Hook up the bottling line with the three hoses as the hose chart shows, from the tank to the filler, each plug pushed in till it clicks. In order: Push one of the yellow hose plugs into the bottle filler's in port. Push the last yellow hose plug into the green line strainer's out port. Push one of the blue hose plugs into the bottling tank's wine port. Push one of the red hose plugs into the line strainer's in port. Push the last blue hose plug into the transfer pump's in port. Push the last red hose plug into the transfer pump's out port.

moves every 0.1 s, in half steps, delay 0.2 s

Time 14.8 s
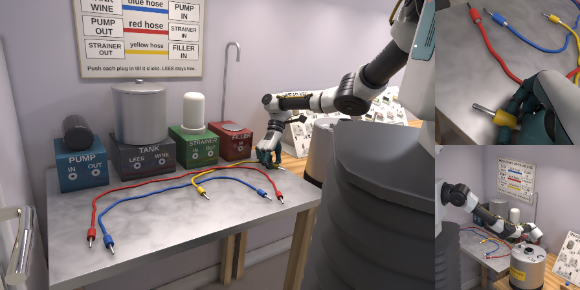C521 R558608481519597486430503428006t517530606i518559608m506543574r490540566l479539559e599530445

R502494497t502518491i503483489m500500497r500500497l501501497
R501484496t502519490i504481489m500500497r500500497
R499474497500502500500m500500497r500500497l500500498
R496460495503508499500m500500497r500500497l500500498
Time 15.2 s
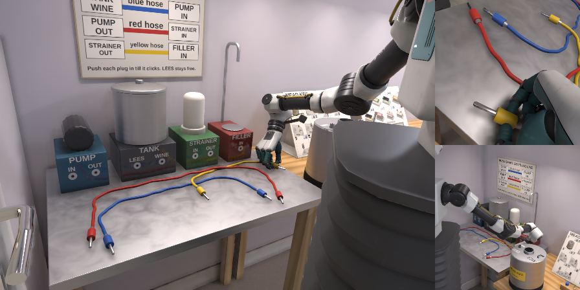C521 R558608481520597486430503428003t518533605i519559607m506543570r490540562l479540556e600530445

R495454494504516498500
R491452492506530495500t502518490m500500497r500500497l500501498
R488458492507544490500
R487464491507558486500m500500497r499501498l500501498
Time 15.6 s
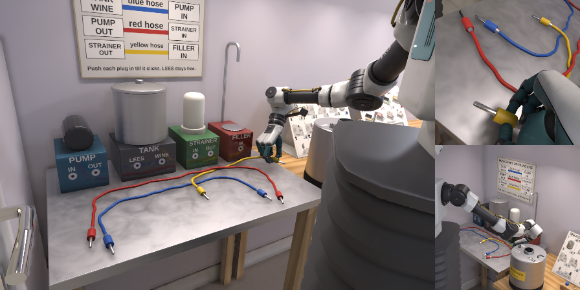C521 R557600481520597486423507436003t518533606i518559608m506544566r491540559l479540553e611525447

R484470492508566484500
R483474489508568484500
R483478489506568485500i504480487m500501499r500501499l500501499
R483482489503568485500
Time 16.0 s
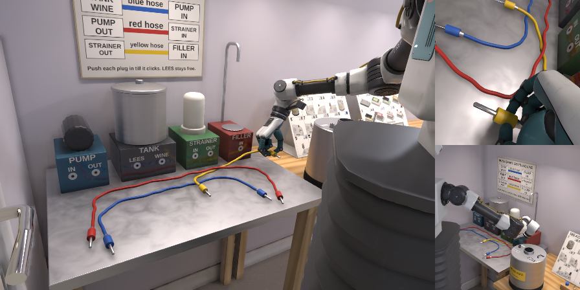C521 R554594479524595482404520479003t517533606i518559608m506544564r490541557l478541552e623514451

R485486490500566486500
R487488491499566487500r500502499
R487488491499566487500
R486488488496566488500
